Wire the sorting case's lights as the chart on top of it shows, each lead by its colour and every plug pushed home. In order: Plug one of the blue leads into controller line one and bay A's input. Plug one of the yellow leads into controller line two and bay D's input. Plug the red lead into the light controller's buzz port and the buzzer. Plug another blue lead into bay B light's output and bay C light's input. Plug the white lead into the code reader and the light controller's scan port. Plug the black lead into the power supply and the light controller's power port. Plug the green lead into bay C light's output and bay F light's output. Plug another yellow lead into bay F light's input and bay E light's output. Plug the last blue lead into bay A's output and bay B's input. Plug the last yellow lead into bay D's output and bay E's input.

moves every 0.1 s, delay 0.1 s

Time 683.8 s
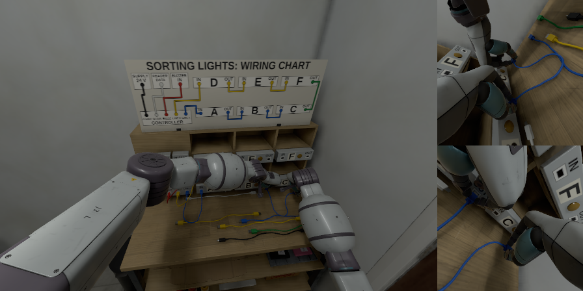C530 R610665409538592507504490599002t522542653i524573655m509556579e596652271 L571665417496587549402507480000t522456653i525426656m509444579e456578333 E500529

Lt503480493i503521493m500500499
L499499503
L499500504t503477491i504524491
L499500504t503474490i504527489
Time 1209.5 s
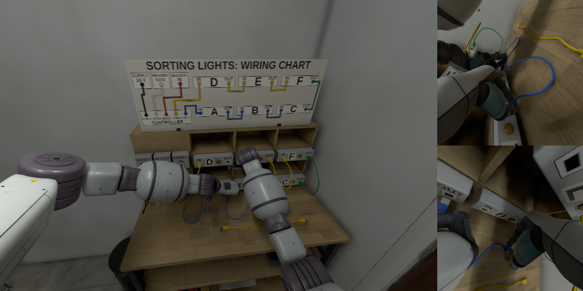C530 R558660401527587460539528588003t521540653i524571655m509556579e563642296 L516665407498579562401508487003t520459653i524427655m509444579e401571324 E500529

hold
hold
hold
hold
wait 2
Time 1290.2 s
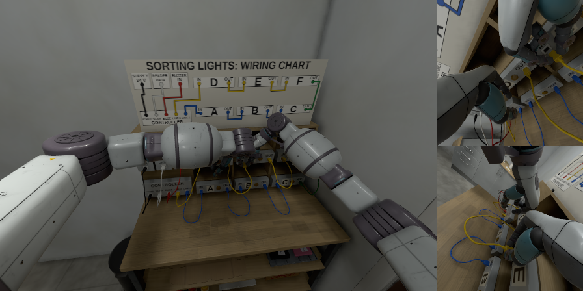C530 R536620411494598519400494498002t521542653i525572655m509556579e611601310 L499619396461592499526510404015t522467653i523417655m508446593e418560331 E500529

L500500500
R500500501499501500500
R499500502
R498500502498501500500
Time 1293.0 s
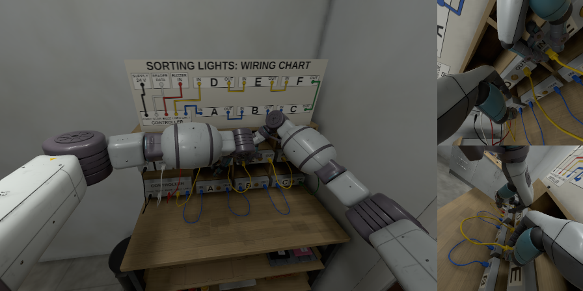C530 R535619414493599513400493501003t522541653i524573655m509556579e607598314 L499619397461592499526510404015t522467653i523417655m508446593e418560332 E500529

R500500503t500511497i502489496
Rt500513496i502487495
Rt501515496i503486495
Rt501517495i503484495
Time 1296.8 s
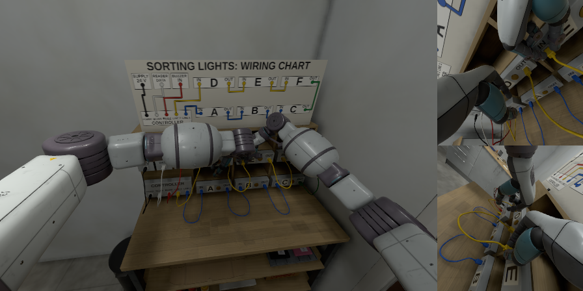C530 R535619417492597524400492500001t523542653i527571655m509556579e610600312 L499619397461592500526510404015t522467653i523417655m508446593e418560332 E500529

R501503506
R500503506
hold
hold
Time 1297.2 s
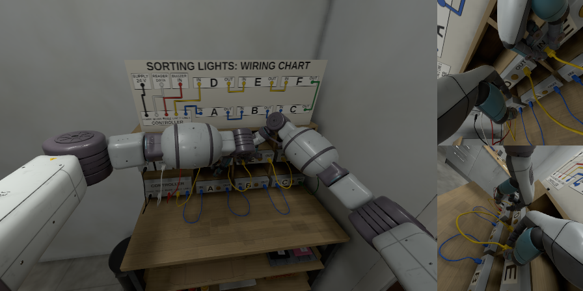C530 R535619417492597524400492500001t523542653i528571655m509556579e609600313 L499619397461592499526510404015t522467653i523417655m508446593e418560332 E500529

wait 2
R500503505
R500504506
R499504507
R499504508
R500505508
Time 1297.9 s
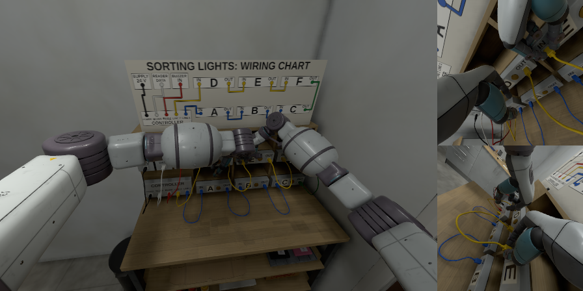C530 R534619418492597524400492500001t524542653i528571655m509556579e608600313 L499619397461592500526511404015t522467653i523417655m508446593e418560332 E500529

R500505509
R500505510
hold
R500506510
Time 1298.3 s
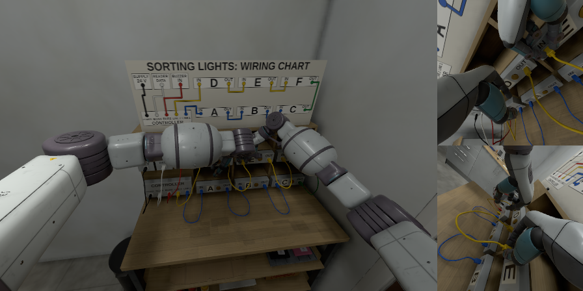C530 R534619418492597523400492499001t525542653i528572655m509556579e608599314 L499619397461592500526511404015t522467653i523417655m508446593e418560333 E500529

hold
hold
hold
R500506511
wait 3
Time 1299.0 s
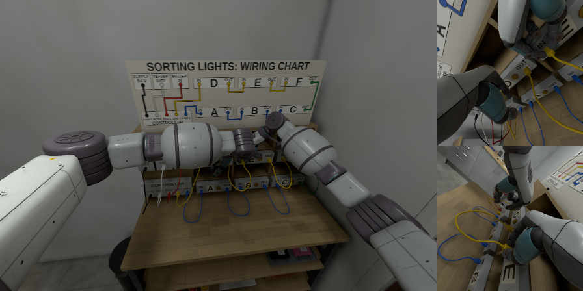C530 R534619419492597523400492499001t526542653i528572655m509556579e608599314 L499618397461592500526511404015t522467653i523417655m508446593e418560333 E500529

R500506509
hold
R500505507
R500504506
R500504505
R500503504
R500503503
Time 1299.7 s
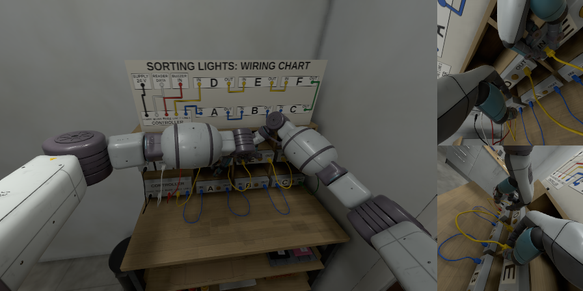C530 R534619418492597524400492499001t525542653i528572655m509556579e609600313 L499619397461592500526510404015t522467653i523417655m508446593e418560332 E500529

R500502501
R500502501
R500501500
hold
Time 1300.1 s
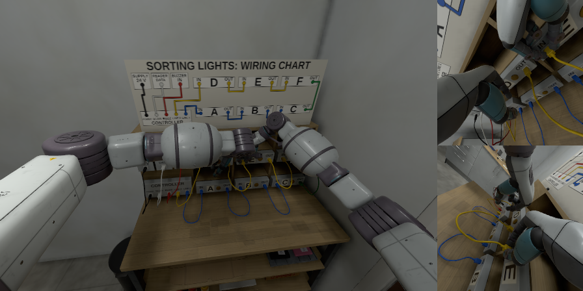C530 R534619417492597524400492500001t524542653i527572655m509556579e609600312 L499619397461592499526510404015t522467653i523417655m508446593e418560332 E500529

Rt502530488
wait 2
R500501500
R500501499
R500501498
R500501497
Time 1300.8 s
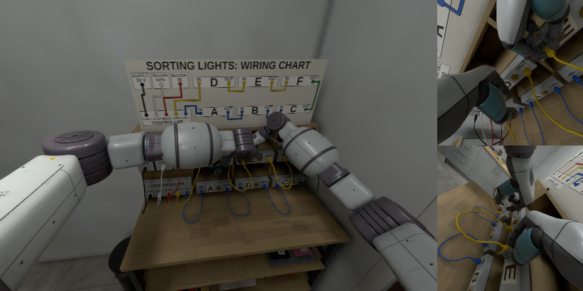C530 R535619417492597524400492500001t523543653i527572655m509556579e610600312 L499619396461592499526510404015t522467653i523417655m508446593e418560332 E500529

hold
R500501498
hold
hold
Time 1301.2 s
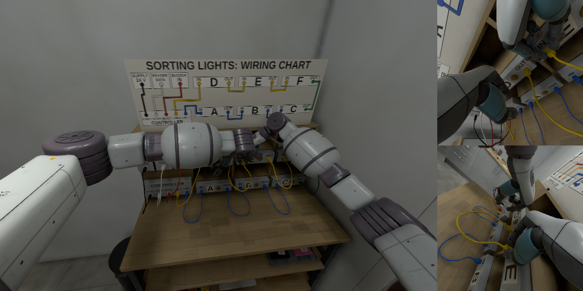C530 R535619416492597524400492500001t523543653i527572655m509556579e610600311 L499619396461592499526510404015t522467653i523417655m508446593e418560331 E500529

Rt502515495i501485494
Rt501500500i500499500
Rt500499500i500501500
hold
Rt501500500i500500499
Rt501500500i500501500
Rt501496500i500505500m500500501
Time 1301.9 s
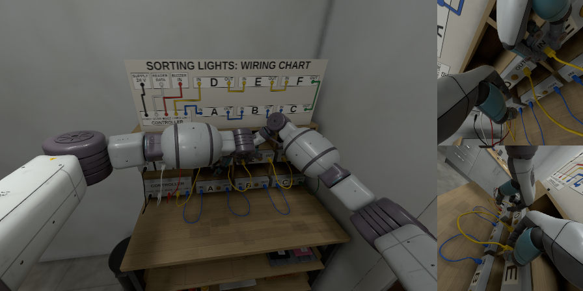C530 R535619416492597524400492500005t522540653i527575655m509556579e610600311 L499619396461592499526510404015t522467653i523417655m508446593e418560332 E500529

Rt500491500i498510500m500499506
Rt499491500i497508500m500498509
Rt499496500i497504500m500498509
Ri498501500m500500507
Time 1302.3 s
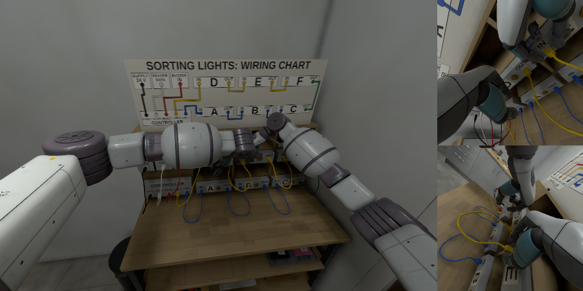C530 R535619416492597524400492500016t522532653i524583655m509554587e610600311 L499619396461592499526510404015t522467653i523417655m508446593e418560332 E500529

Rm499501505
hold
Rm500500502
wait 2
L498500496
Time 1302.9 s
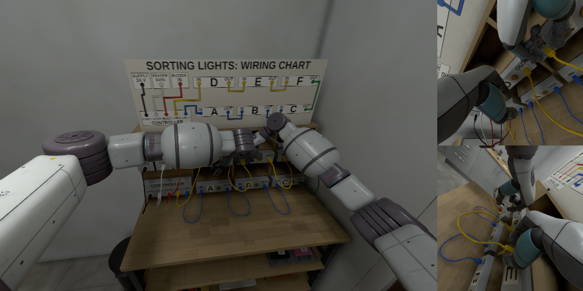C530 R535620416492597524400492500016t522532653i523584655m509554593e610600311 L499619396461592499526510404015t522467653i523417655m508446593e418560332 E500529

L495499491500500499500
R500497499 L492497485500501498500
R500494497 L490496481e482497495
R500489495 L489496478500501498500
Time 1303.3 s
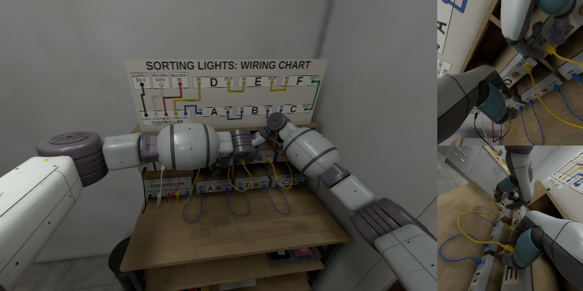C530 R535619415492597524400492500016t522532653i523584655m509554593e610600311 L496618392463593500525510404015t522467653i523417655m508446593e413560330 E500529

R500486494501500500500 L489495477500501498500
R501485493502501501500 L489495477500501498500e481489493
R502488491502502500500 L489495477e483479493
R503492490504503500500 L490496477500501499500e484483493
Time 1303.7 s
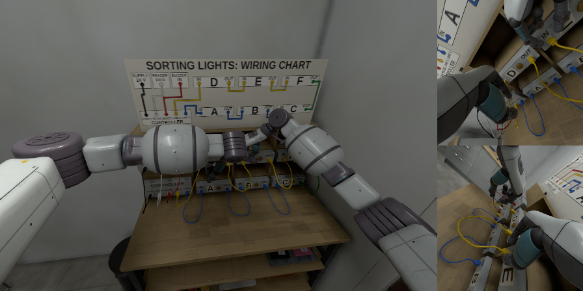C530 R535613413492596526400492501016t522532653i523584655m509554593e614599309 L492616382466594502524511404015t522467653i523417655m508446593e405555327 E500529

R504495489506504500500 L491497478500501498500e484485493
R503498488506505500500 L492499483e488486495
R503494489506504500500 L494496490499500499500e493486497
R502496491505503500500 L498498496
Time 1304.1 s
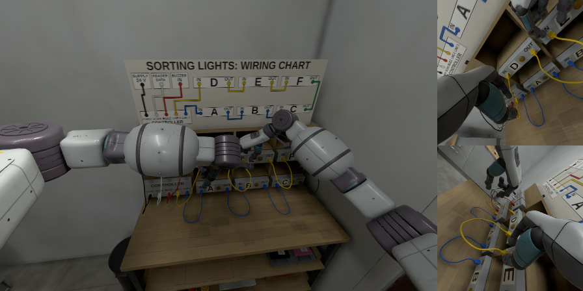C530 R536611409494594533400492506016t522532653i523584655m509554593e619601305 L488615375467594503523511403015t522467653i523417655m508446593e400551325 E500529

R502498494503502500500
R501498497
hold
R500501500500500500500
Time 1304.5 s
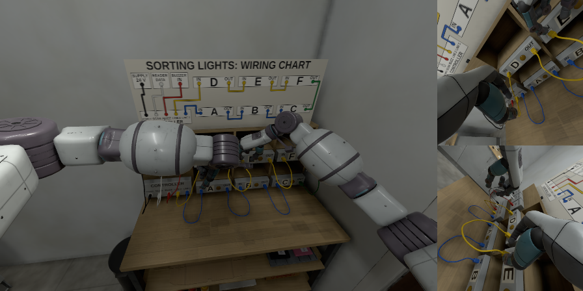C530 R537609406495592538401492508016t522532653i523584655m509554593e622603302 L488615373468595502523510403015t522467653i523417655m508446593e399549324 E500529

hold
hold
Re493508500
Re483520500
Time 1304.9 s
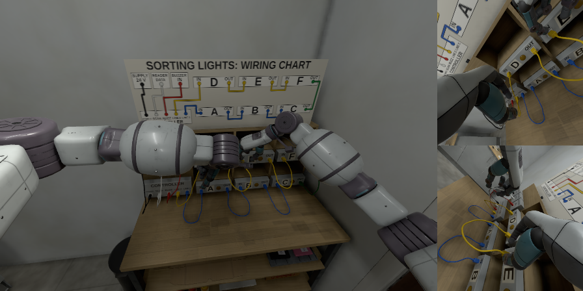C530 R537609406496592538401492508016t522532653i523584655m509554593e622604302 L488615373468595502523510403015t522467653i523417655m508446593e399549324 E500529

Re475527501
Re472527501
Re471526502
Re469524502
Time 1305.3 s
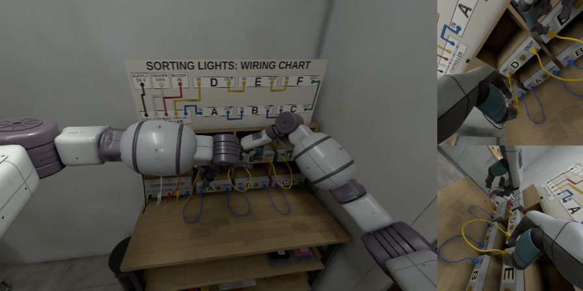C530 R537610407495592538401491508016t522532653i523584655m509554593e611615302 L488615374468595502523510403015t522467653i523417655m508446593e399549325 E500529

Re467523502 L500501499
Re466520503
Re464519503
Re467516502
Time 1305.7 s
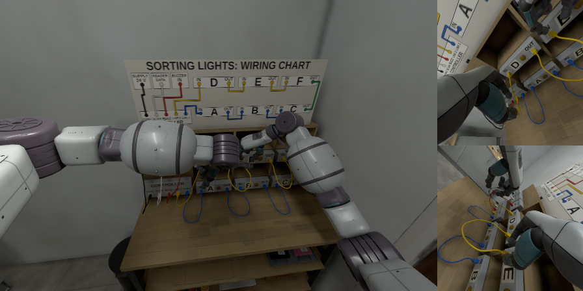C530 R537610407495592538401491508016t522532653i523584655m509554593e596625303 L488615374468595502523510403015t522467653i523417655m508446593e399549325 E500529

hold
hold
R501501500
hold
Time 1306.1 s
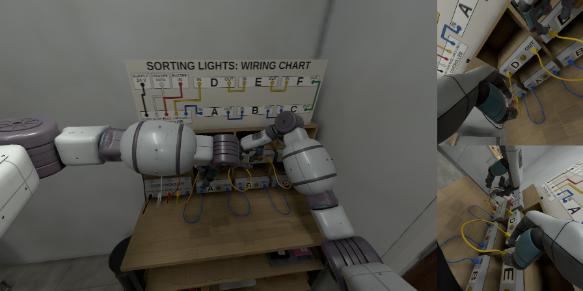C530 R537610407495592538401492508016t522532653i523584655m509554593e592627303 L488615374468595502523509403015t522467653i523417655m508446593e399549325 E500529

hold
R502499498500501500500t499498500i499502500 L498500498t500503500i500498500
R504499494500502500500t500495500i499505500 L495501495t500506500i499494500
R508499490500504500500t500492500i499508499 L491501490t500509500i499491500
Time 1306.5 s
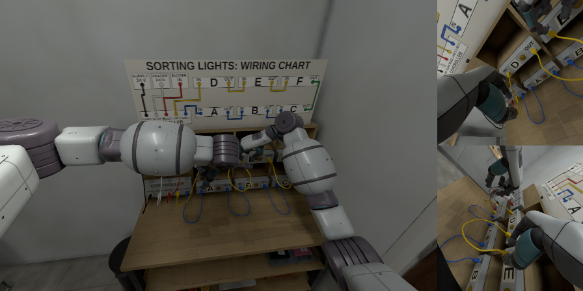C530 R538610406496592538401492509017t521531653i523585655m509554593e593627302 L487615373468595502523510403017t522468653i523416655m508445593e398549324 E500529

R511499486500505500500t500490500i499510499 L487502485500499500500t500510500i499490500
R516499481500507500500t500489500i499511500e509512486 L484502481t500511500i499489500e485494492
R518499476499509500500t500488500i499511500 L482503479500499500500t500511500i499489500e485482491
R520498475499510500500t500488500i500511500 L481502477t500512500i500489500
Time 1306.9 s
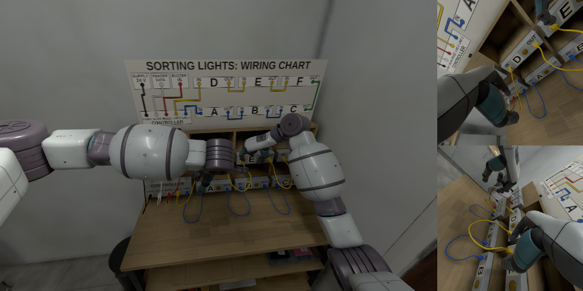C530 R543609399499592538402492518036t521519653i521597655m509554593e597632296 L481616366468595502524510403036t521480653i522403655m508445593e392546321 E500529

R520497475499509500500t500489500i500511500 L481501477500499500500t500512500i500489500e482493489
R520500474499509500500t500489500i500511500 L479504478t500512500i500489500
R521500475499510499500t500489500i500511500 L477504482t500511500i500489500
R523500477499510499500t500489500i500510500 L475506486499499500500t500511500i500490500
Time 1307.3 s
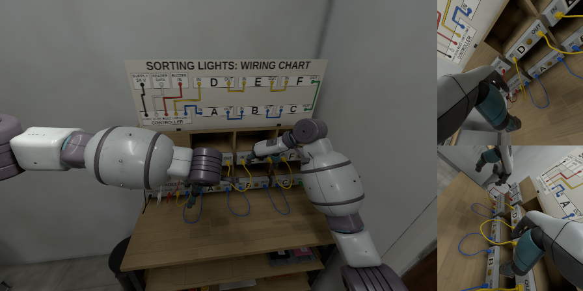C530 R552609388504593537406492532057t521505653i521611655m509554593e603637287 L473617357468595502525510404058t521495654i521388655m508445593e383545315 E500529

R524501479499509500500t500489500i500508501 L473507490t500511500i500490500e478502484
R526502481499510500500t500489499i500510499 L472508491499498501500t500510499i500491499
R527503481499510500500t500490498i500509498 L471507491t500509498i500491498
R527502481499510500500e511506480 L471506491500499500500
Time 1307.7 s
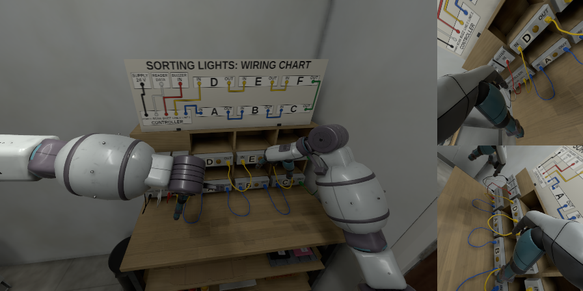C530 R563609379510593536411492545078t521491653i521625654m509554593e610640278 L461620352468595501526510404078t521509653i521375654m508445593e373546308 E500529

R525503481499510500500 L470506491
R525503481499510499500t500499500 L470506490500499500500e476501476
R526504481498510499500 L471508490
R526503482499510500500 L476506492
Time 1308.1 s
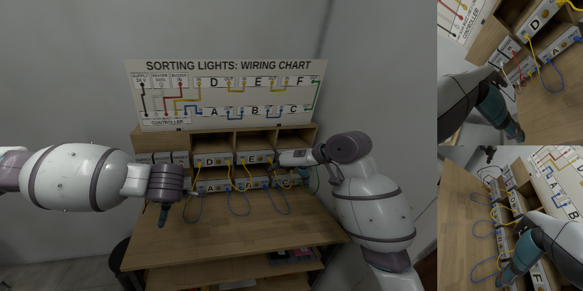C530 R574610371515593533419492558084t521486652i521628653m509554593e615643269 L449623349468595501527510404085t521513652i521372653m508445593e362548298 E500529

R525503483499510500500 L480506494
R522503486499509500500e507504484 L486504496
R518502489499507499500 L491502497500499500500
R512502492499504499500 L496501499
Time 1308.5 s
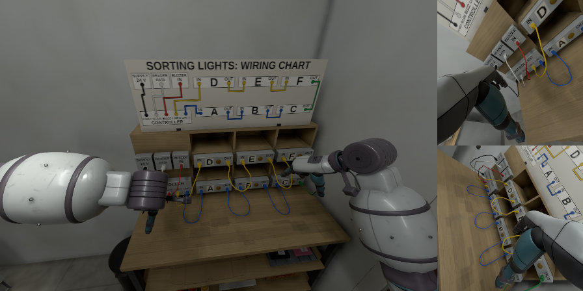C530 R584611364518594530428492569084t521486652i521628653m509554593e618645262 L441625346468595501527510404085t521513652i521371653m508445593e356549292 E500529

R507501495499503499500
R503500498
R501500500500500500500
hold
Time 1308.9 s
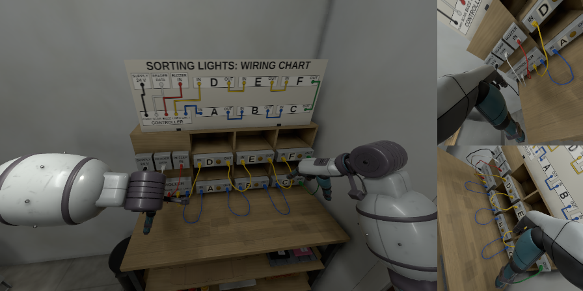C530 R587612362520594528430494571084t521486652i521628653m509554593e619645260 L440625346468595500528510405085t521513652i521371653m508445593e356549291 E500529

hold
hold
hold
hold
